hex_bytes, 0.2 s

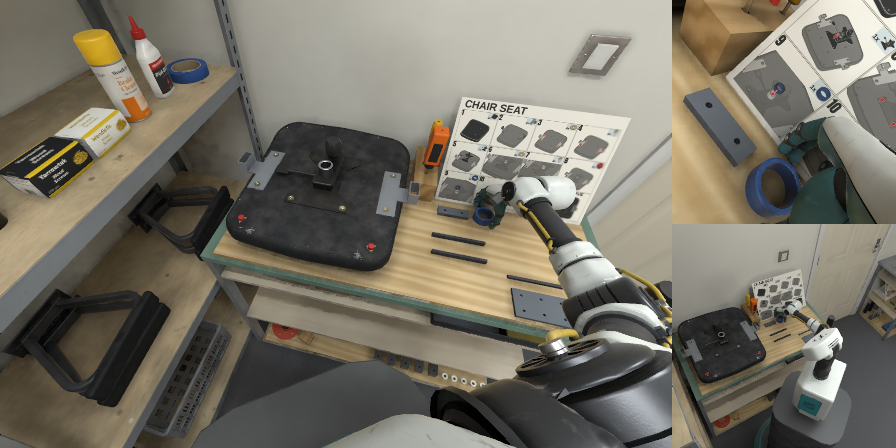R 446 637 554, 0 100 2, -12 -2 99, 72, tips 15 3 124, 24 91 126, 7 89 125, -10 40 66, -22 39 59. Base. Head -20 50. Camera 677, 0 78 63, 100 0 0

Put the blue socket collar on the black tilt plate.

8008008008008008003C48008008008008008007F9814805800800800800800800800800800800800
